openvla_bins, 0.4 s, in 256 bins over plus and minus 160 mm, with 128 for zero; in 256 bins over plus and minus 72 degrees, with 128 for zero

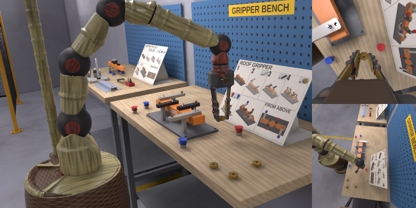R 264 43 1223, 8 95 29, 99 -11 7, 28. Base. Camera 521, -8 -95 -29

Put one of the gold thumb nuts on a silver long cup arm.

92 98 150 121 52 105 26 128 128 128
